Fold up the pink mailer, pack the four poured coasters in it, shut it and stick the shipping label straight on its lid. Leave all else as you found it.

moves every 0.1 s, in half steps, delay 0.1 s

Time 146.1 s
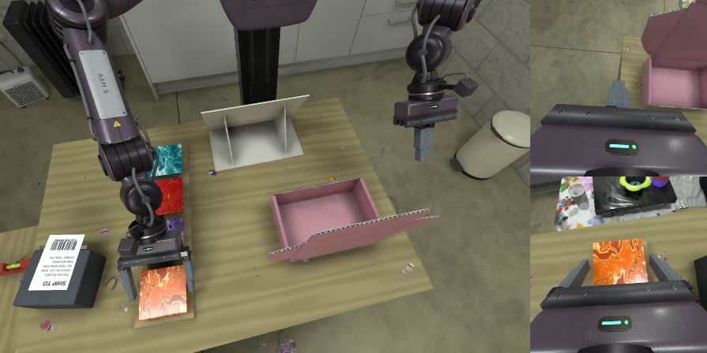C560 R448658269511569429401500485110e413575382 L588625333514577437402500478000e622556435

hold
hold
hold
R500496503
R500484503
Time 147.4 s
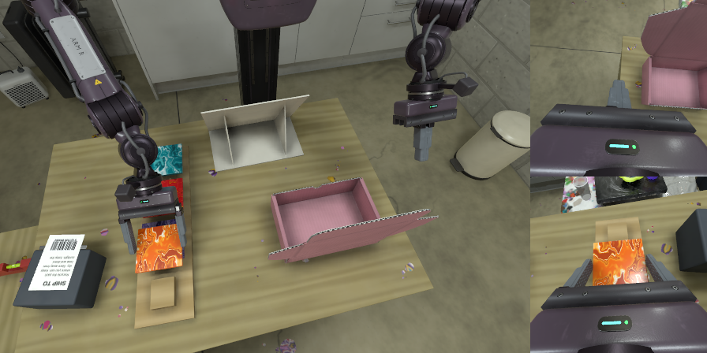C560 R443652293511569428401500485097e394571396 L588625333514577437402500478000e622556435

R498516516
R500510503
R502506501500498500514
hold
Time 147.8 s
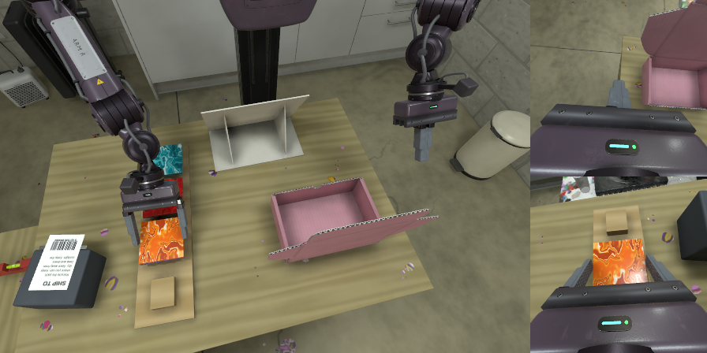C560 R443656297512569429401500484097e391573400 L588625333514577438402500478000e622556435

R500498503
hold
hold
hold
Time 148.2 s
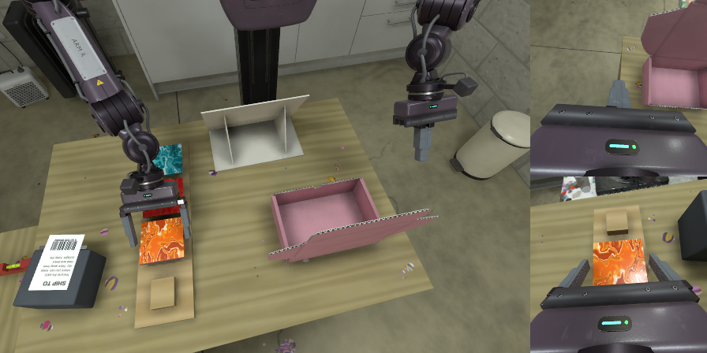C560 R443656297512569429401500484110e391573400 L588625333514577437402500478000e622556435

R500500503502500501500
R500504503508500503500
R502506501513500503500
R502508501518500503500
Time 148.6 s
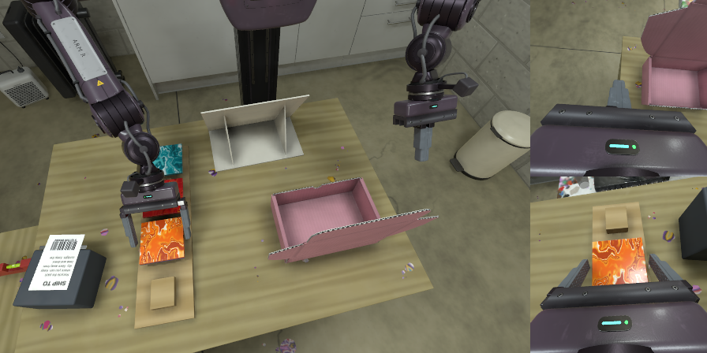C560 R443657297511573433401500483110e393572398 L588625333514577437402500478000e622556435

R500506503518502503500
hold
hold
hold
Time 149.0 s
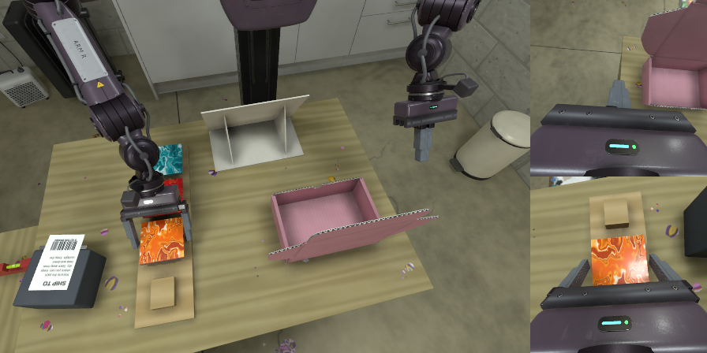C560 R443658297509578439401500484110e395571395 L588625333514577438402500478000e622556435

hold
hold
R499498502
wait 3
R502498504
R504498505500500500475
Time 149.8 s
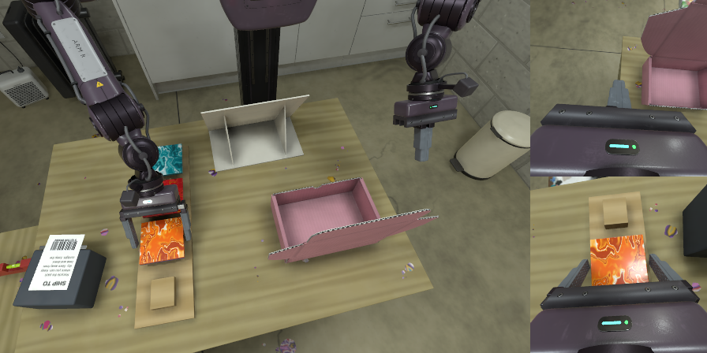C560 R442658297509578439401500484110e395571395 L588625333514577437402500478000e622556435

hold
R500498503
hold
hold
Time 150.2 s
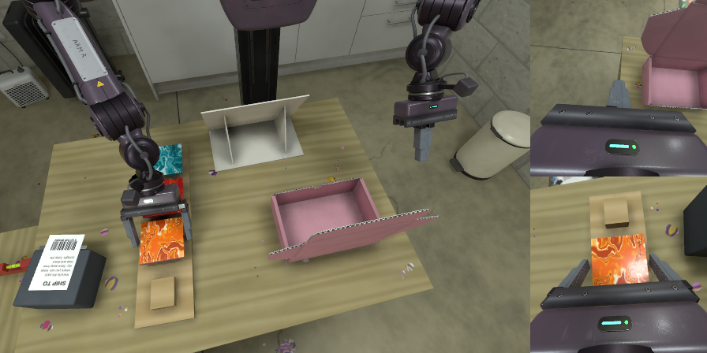C560 R443658297509578439401500484110e395571395 L588625333514577437402500478000e622556435

hold
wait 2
R500496503
R500482503
R501468508
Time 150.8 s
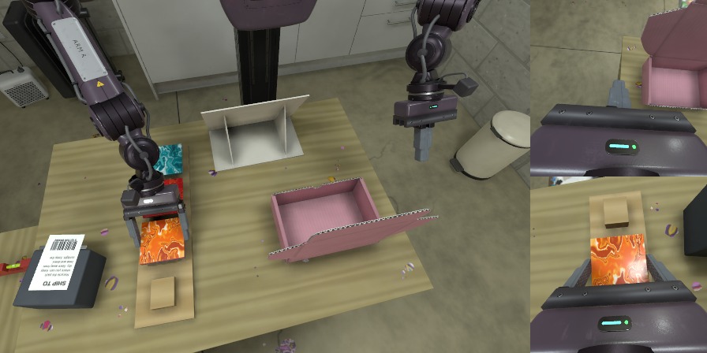C560 R443658297509579439401499484098e395571396 L588625333514577437402500478000e622556435

R498462536500500500500
R488466569
R483476585
R483490588
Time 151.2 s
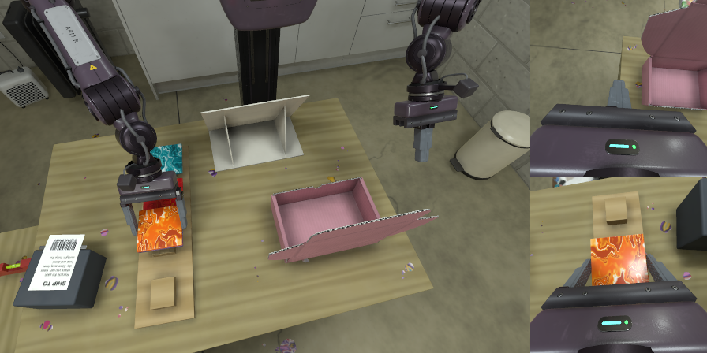C560 R441651307509579439401499484098e387571406 L588625333514577437402500478000e622556435

R485506586
R486516577
R494520548
R499518517
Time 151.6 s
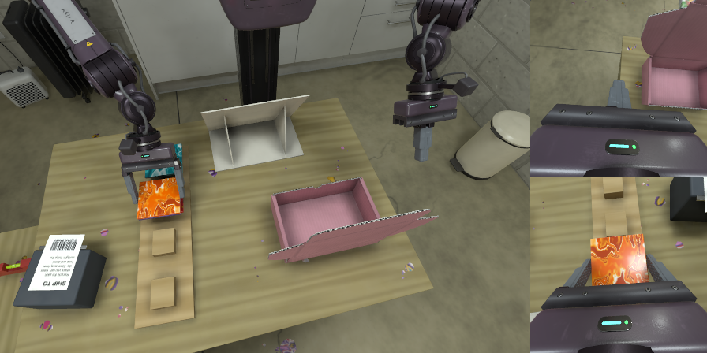C560 R438653324509579439401499484098e380574418 L588625333514577437402500478000e622556435

R502510501
R500506500500500500514
hold
hold
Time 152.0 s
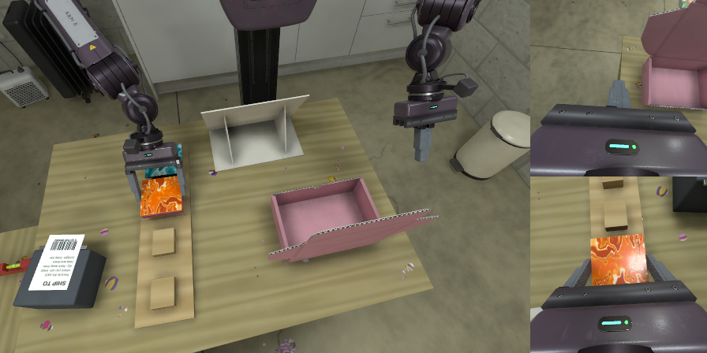C560 R438656325509579439401500484098e380574418 L588625333514577438402500478000e622556435

R502496504
hold
R502504501504500501500
R502508501512500501500
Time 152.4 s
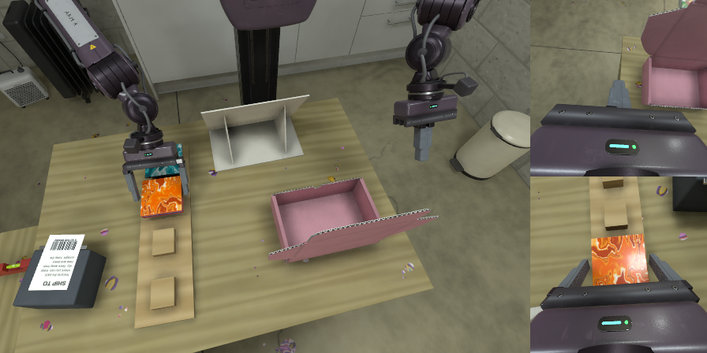C560 R438656325509579439401500484110e381574417 L588625333514577437402500478000e622556435

R502508501513500503500e517486468
R499508502513500503500
hold
hold
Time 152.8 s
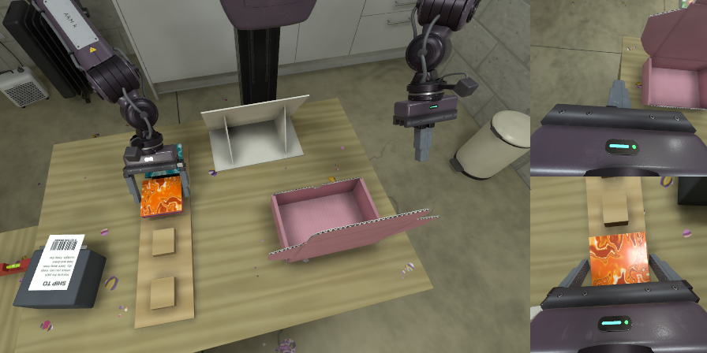C560 R438658325508585447401500484110e383572413 L588625333514577437402500478000e622556435

hold
hold
R502498501500500500475
hold
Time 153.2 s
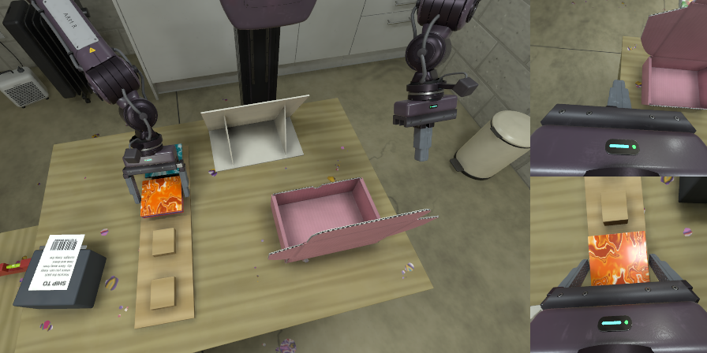C560 R438658325508585447401500484110e383572413 L588625333514577437402500478000e622556435

hold
hold
hold
hold
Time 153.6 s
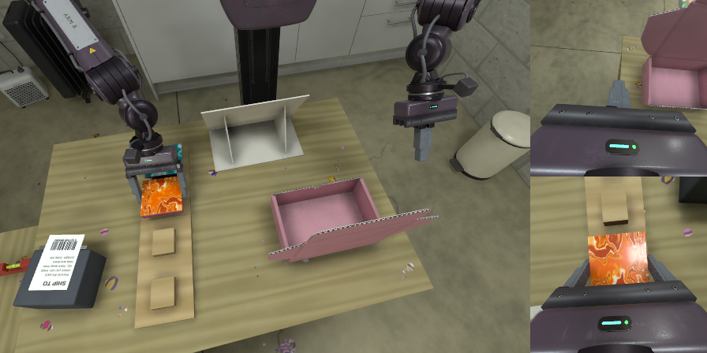C560 R438658325508585447401500484098e383572413 L588625333514577437402500478000e622556435

R500494503
R500482503
R498468509
R497462538
R491466568
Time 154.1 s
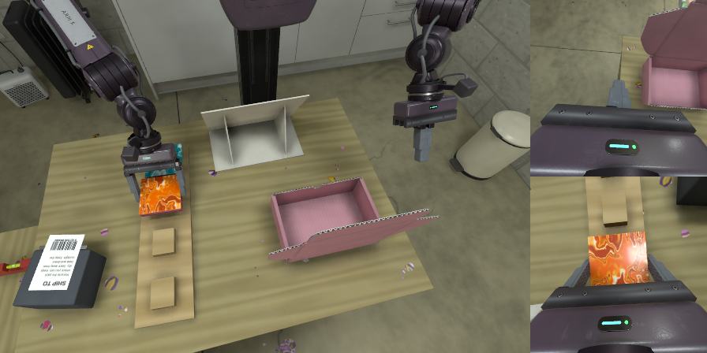C560 R437654326508585448401500484098e381573417 L588625333514577438402500478000e622556435

R489478584
R486492590
R486506587
R488516579e489526574
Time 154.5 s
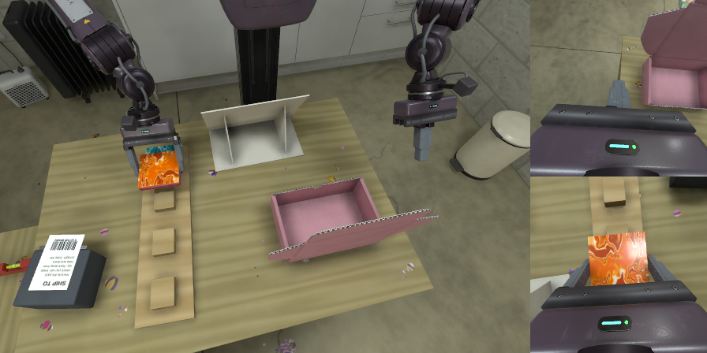C560 R435651345508585447401500484098e375578435 L588625333514577437402500478000e622556435

R494518548e497518543
R499516517e501506508
R502510501
R502508501500500500514
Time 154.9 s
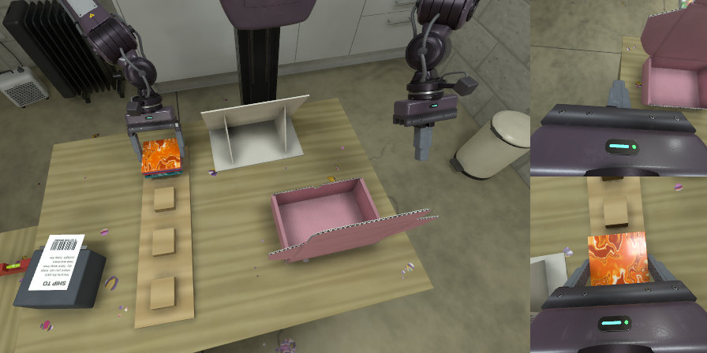C560 R433656353508585448401500484098e375580441 L588625333514577437402500478000e622556435

hold
hold
hold
hold
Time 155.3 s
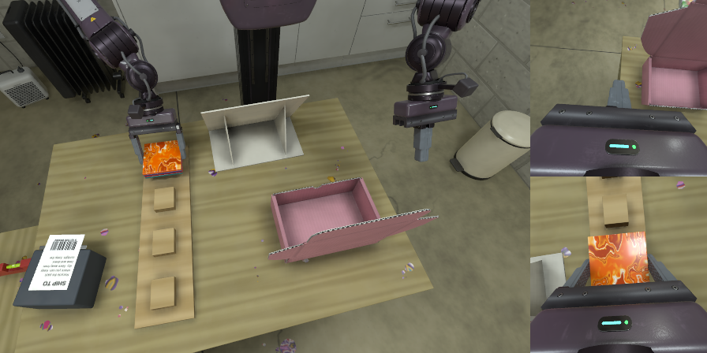C560 R433656353508585447401500484098e375580441 L588625333514577437402500478000e622556435

hold
hold
R500504503504500501500
R500508503509500502500
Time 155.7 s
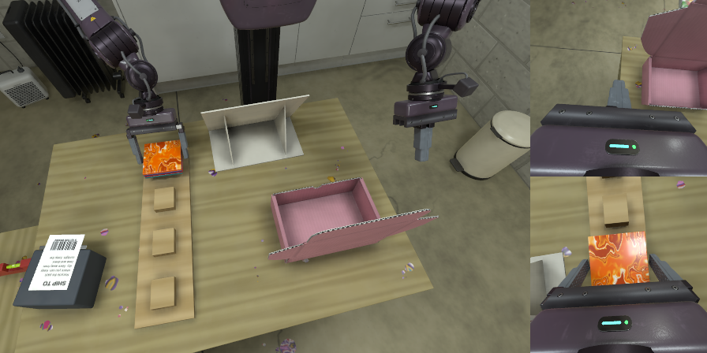C560 R433657353508585449401500484110e375580440 L588625333514577437402500478000e622556435

R500510500510500503500
R502508501510500503500
hold
R500498503502500501500
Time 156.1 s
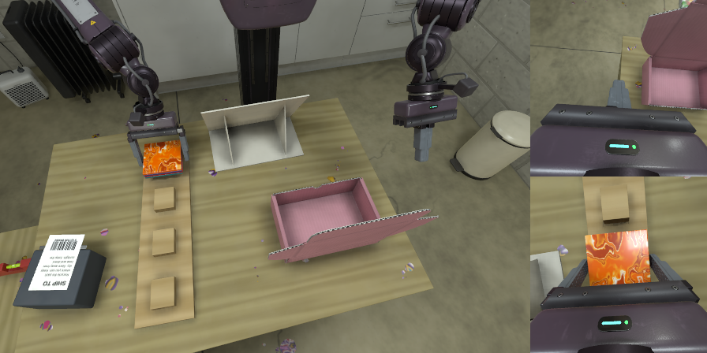C560 R433659353507589455401499484110e375578435 L588625333514577438402500478000e622556435

R500498503
hold
hold
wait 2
R503500502
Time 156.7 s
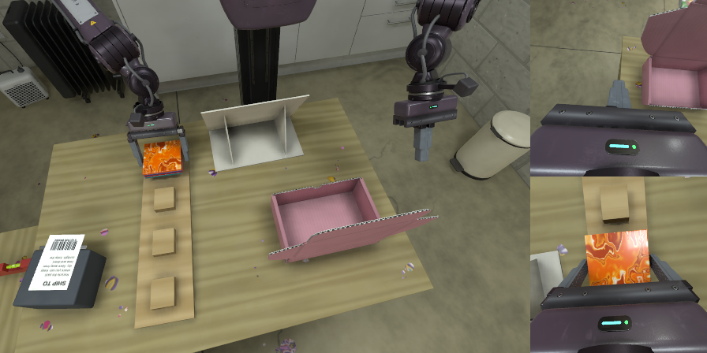C560 R433659353507589455401499484110e376578434 L588625333514577437402500478000e622556435

hold
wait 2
R503498502
R506498502500500500475
hold
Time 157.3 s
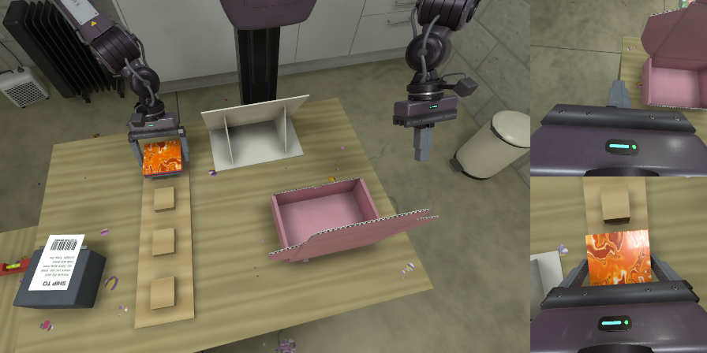C560 R434659353507589455401499484110e376578433 L588625333514577437402500478000e622556435

hold
hold
hold
hold
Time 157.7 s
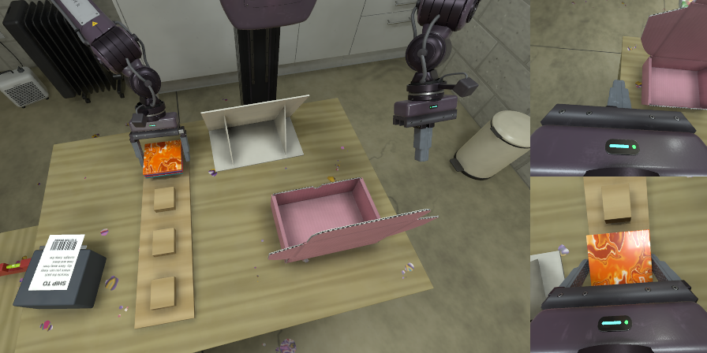C560 R434659353506589455401499484100e376578433 L588625333514577437402500478000e622556435

R502492501
R500464503
R500436503
R500450503
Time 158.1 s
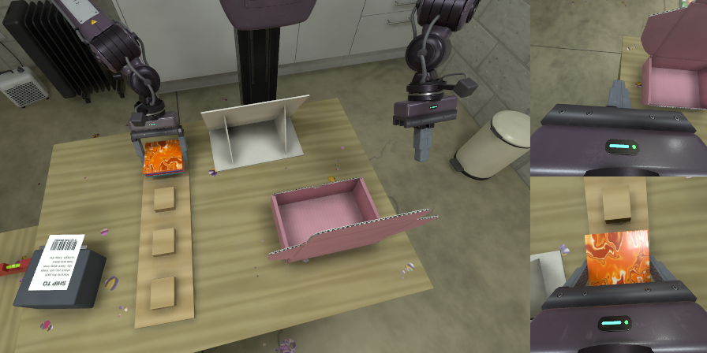C560 R434655353507589455401500484098e375578434 L588625333514577438402500478000e622556435

R500476503
hold
hold
hold
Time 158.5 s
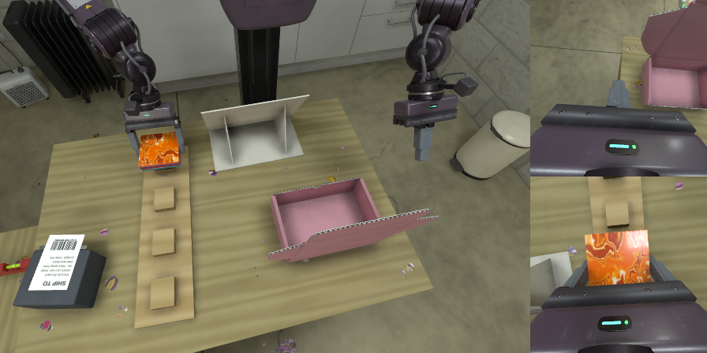C560 R434650353507589455401499484098e375578435 L588625333514577437402500478000e622556435

hold
R503492502
hold
hold
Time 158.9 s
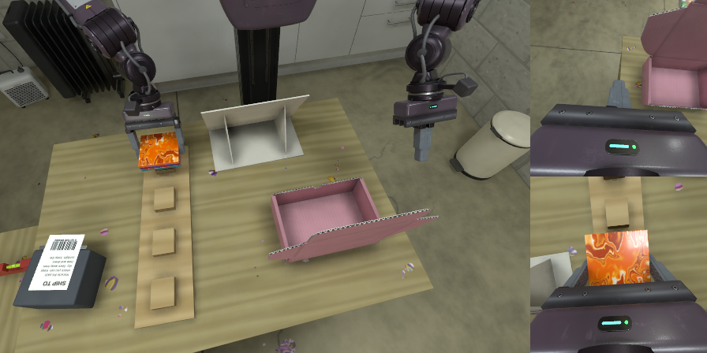C560 R434650353507589455401499484098e375578434 L588625333514577437402500478000e622556435

hold
R524486465
R545476428
R553472414500498500500
R553472417e547460402
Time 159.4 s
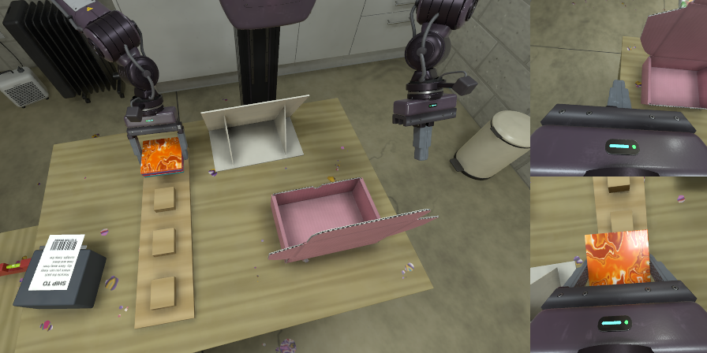C560 R440648342507589455401499484098e381572417 L587625333514577437402501478000e622556435

R551470420e552460412
R551468423e556466420
R559472426498498499500e564470423
R566476430
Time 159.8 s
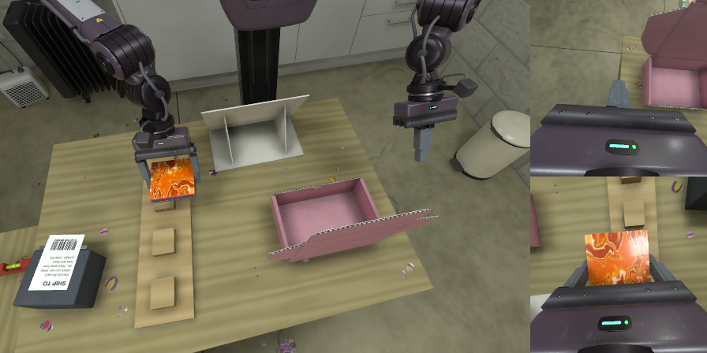C560 R452642323507589455401500483098e393564399 L588625333514577437402500478000e622556435

R574480439497498500500
R583482450
R592486465
R597490478
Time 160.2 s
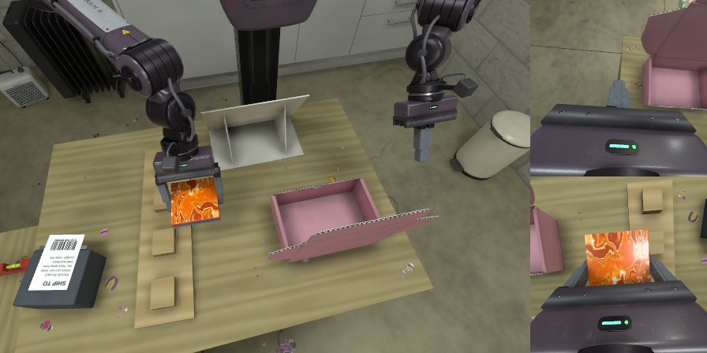C560 R466640310508589455402500482098e405561388 L588625333514577438402500478000e622556435

R600494491500498500500
R600498501e589494462
R600500504e589496469
R599500505497498500500e591504474
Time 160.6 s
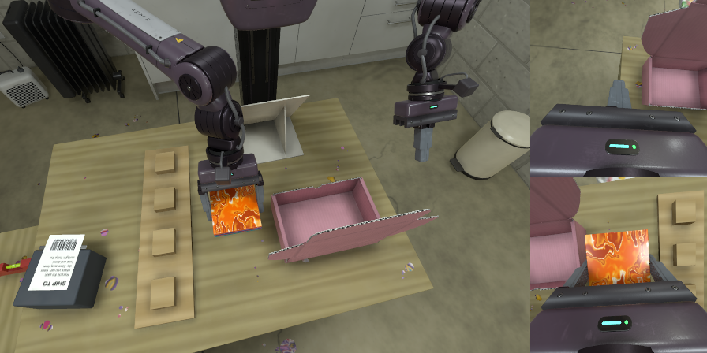C560 R492640307508589456402499481098e428560377 L588625333514577437402500478000e622556435

R601500506e594508479
R601500506498498499500e591510486
R599500505e597512491
R598500507e602514498
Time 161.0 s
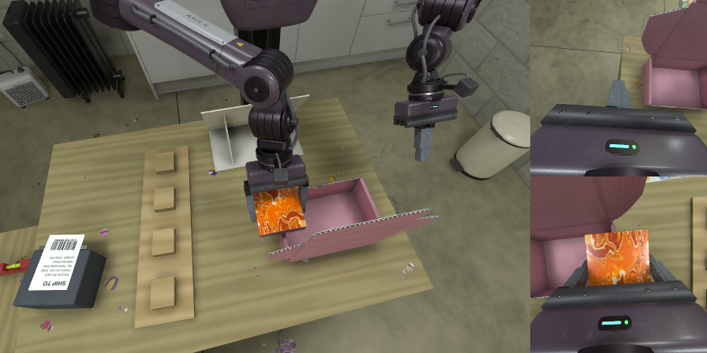C560 R515641307508589455402499480098e448561373 L588625333514577437402500478000e622556435

R598500507498498499500e604512506
R591500506
R553496503
hold
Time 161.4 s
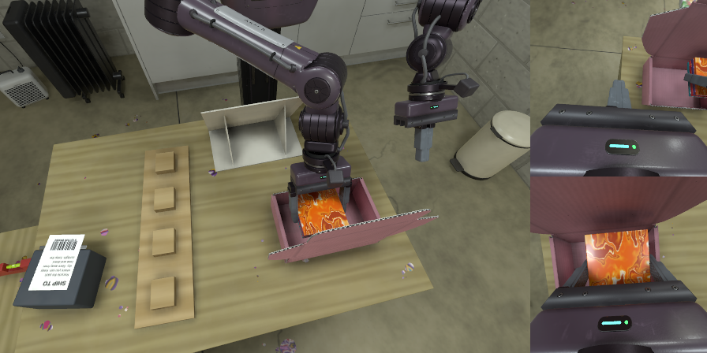C560 R534642307509589455402499479098e465563375 L588625333514577437402500478000e622556435

hold
R493494502
hold
R499496504
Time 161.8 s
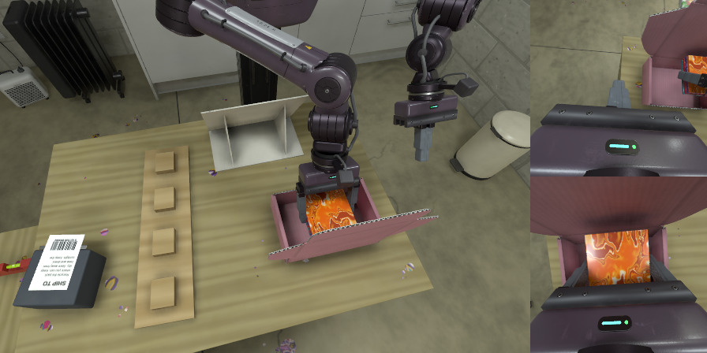C560 R536642307509589455402500479098e467564375 L588625333514577437402500478000e622556435

hold
hold
hold
R496532502
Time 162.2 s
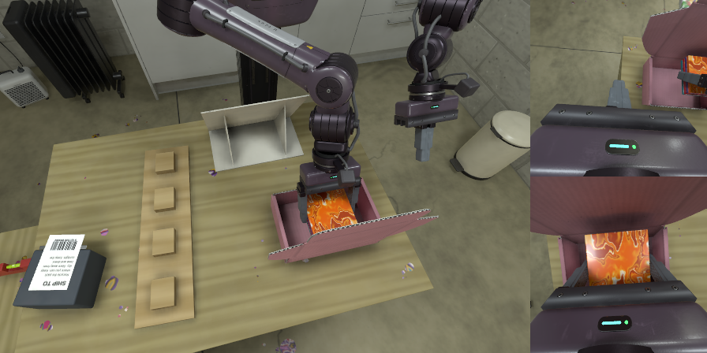C560 R536642307509589455402500479098e467564375 L588625333514577437402500478000e622556435

R496570502
R496584502
R496574499
R498552503
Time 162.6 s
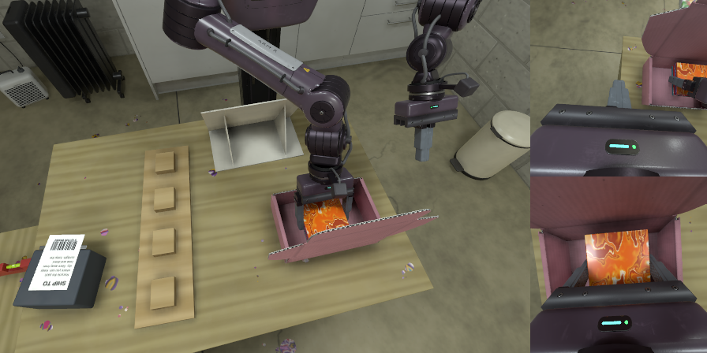C560 R536658307509589455402500479098e469573375 L588625333514577438402500478000e622556435

R496528505
R495510504
R496506502500500500514
hold
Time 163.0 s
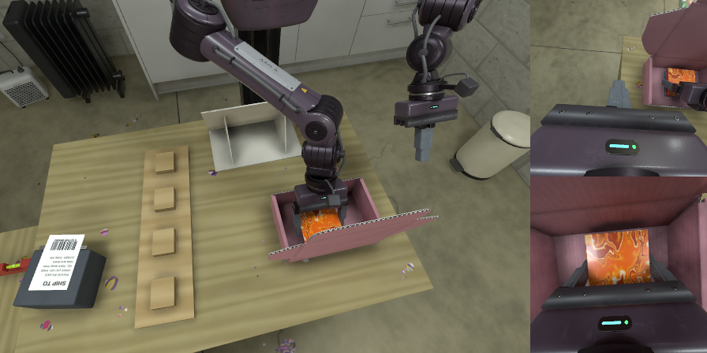C560 R536664307509589455402500479098e469576375 L588625333514577437402500478000e622556435

R498500503
hold
hold
hold
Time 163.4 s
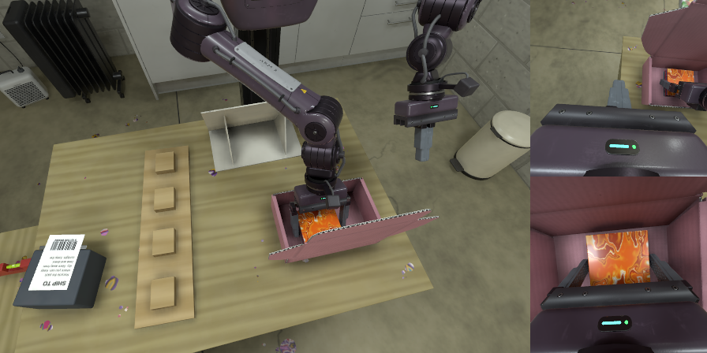C560 R536665307509589455402500479110e470576375 L588625333514577437402500478000e622556435

R498494503
R498462503
R498424503 L498496499501506498540
R494404505 L499492482500534493540
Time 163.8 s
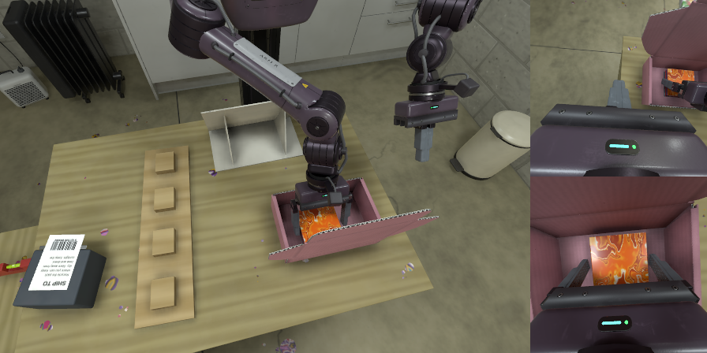C560 R536659307509589455402500479110e469574375 L588625333514577438402500479000e622556435

R487404510500494503500 L499488464501564486540
R466414509500470510500 L503490457502576481540e498498499
R442430506500444520500 L501492456502580481540e489492484
R420444502502430524500 L496492456502580481540e478492466
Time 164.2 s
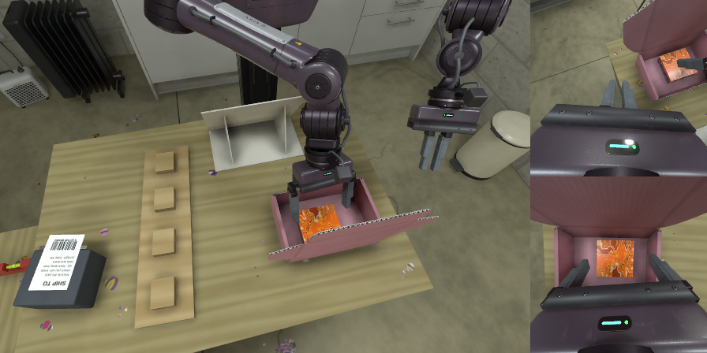C560 R529637308512590457410492458110e457559374 L589624323489578438407513533026e622555436

R413454502501428526500 L494494458502580481540e466490452
R412458501501428526500 L495498461502580481540
R413460502501428526500 L496500462502578481540
R413460502501428526500 L498500463502576481540
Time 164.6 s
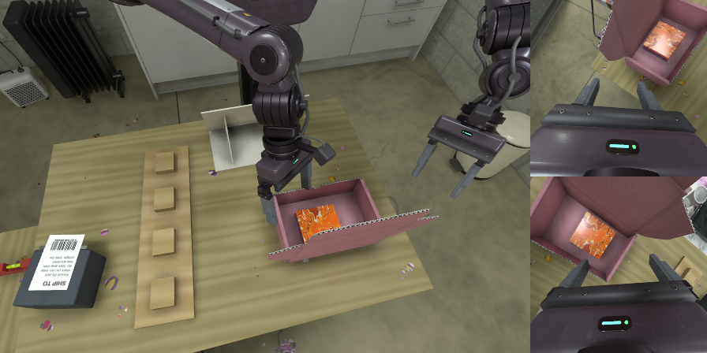C560 R510628308516592465449477417110e440549377 L588624314467582454446523581084e612553423

R415462496500430523500e467462520 L497498465501572483527
R433466472500428523500 L496496479500546490500
R457472444501430526500
R490482434500450520500e589520482
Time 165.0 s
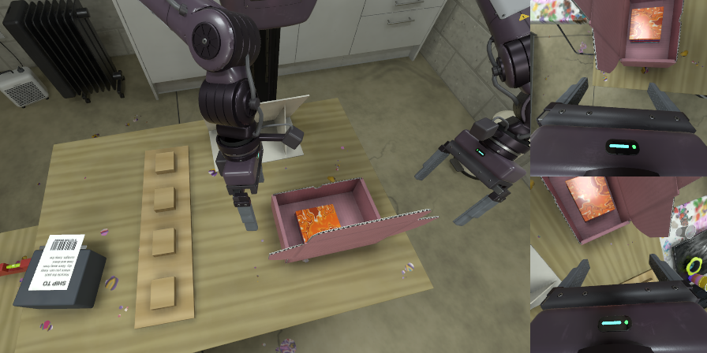C560 R496621303516595473498473404110e436543381 L587624308459586468479525594110e598554412

R518494433500472510500
R521502446501484506500 L502498504500500500500
R511496473498492503500
R500496497
